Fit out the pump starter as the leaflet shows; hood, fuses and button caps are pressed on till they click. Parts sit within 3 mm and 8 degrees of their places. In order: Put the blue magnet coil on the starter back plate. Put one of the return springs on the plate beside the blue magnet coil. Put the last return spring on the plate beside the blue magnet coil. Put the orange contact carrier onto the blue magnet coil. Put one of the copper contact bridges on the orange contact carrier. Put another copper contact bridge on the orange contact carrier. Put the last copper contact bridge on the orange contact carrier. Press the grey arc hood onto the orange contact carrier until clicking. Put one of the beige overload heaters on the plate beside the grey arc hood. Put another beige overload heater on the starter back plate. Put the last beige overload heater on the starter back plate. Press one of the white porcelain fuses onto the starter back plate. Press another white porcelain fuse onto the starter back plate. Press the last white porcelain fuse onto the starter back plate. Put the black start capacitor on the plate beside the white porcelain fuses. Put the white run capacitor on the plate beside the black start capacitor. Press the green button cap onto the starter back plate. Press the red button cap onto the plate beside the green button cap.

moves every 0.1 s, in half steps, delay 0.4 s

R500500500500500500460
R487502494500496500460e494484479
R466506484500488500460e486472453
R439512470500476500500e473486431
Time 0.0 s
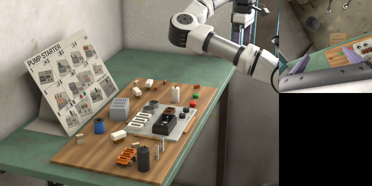C524 R595649671500600499448500414110e532613608

R418516457500468500460e464506414
R402520451500464500468e463514400
R392522447500460500500
R389522444500458500500
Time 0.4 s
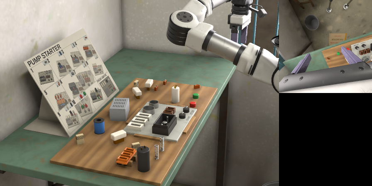C524 R588650667500600500456500410086e529610599

R389522444500458500500
R389524444499458501500
R389524444499458501500
R388524446500458500500
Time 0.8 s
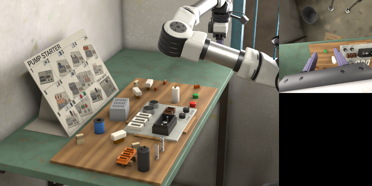C524 R566655656500600500484500401054e523614577

R388524446500458500500
R388524446499460501500
R389524444499460501500
R389526444500458500500
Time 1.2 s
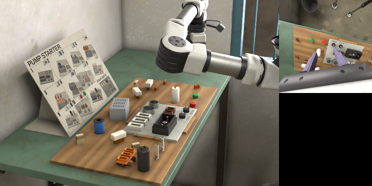C524 R545659646500600500511500401054e521617561

R388528446500458500500
R389528447500458500500
R389528447499460501500
R390530446499460501500
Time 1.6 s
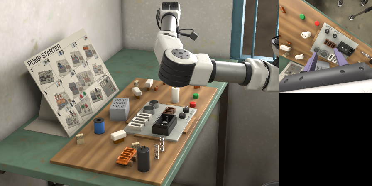C524 R521665634500600500540500408054e523621545

R389532447500458500500
R391534449501458501500
R391536449500460503500
R398538452499464501500
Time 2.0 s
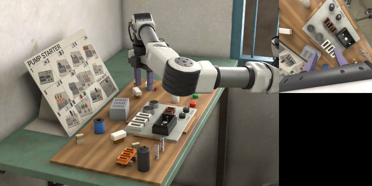C524 R494672621501600499569499427054e525625536

R411538459500468500500
R435536471500476500500
R459532483500484503500
R481522494
